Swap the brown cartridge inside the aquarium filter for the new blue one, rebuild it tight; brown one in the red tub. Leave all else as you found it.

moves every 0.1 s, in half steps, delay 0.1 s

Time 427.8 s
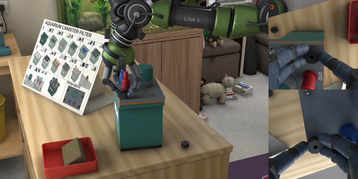C524 R486616551496599487512487402015t500484643i512516646m488517646e578543568 L491615507511599506401511499016t500517644i512485646m488482646e594556489

R461428488495456522500t500497500i500503500m500503500 L492474502502456508500t500503500i500497500m500497500
R463436489498426519500t500495500i500506500m500506500 L492472502503426507500t500506500i500493500m500494500
R469446491500400518500t500492501i500507500m500506500 L491470500503400507500t500507500i500492500m500495500
R474452492502382517500t500494501i500506500 L489466501504382509500t500506501i500494500
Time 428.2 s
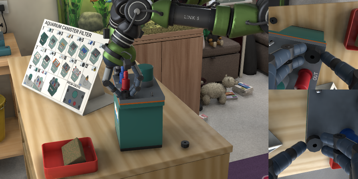C524 R485615551500599486545487411026t500478644i512522646m488522646e581547570 L492615507510599510407513466028t500523644i512478646m488476646e594555491

R479458493502376517500t500496502 L485462501503376512500
R481462493502374514500 L481456502504374513500
R484466494502374514500i500500501 L476450505504372513500
R482466495502374514500 L470440508505372515500
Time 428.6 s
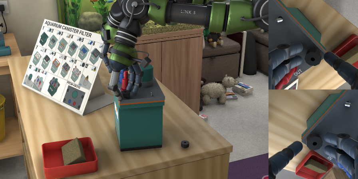C524 R485614550508599489591488460034t500474645i512525646m488524646e586552573 L492615507502599514449513415034t500526645i512475646m488475646e590552494

R482466495502388514500 L468436507506386517500
R482464495500424513500 L465434506505424520500
L463434507503460521500
hold
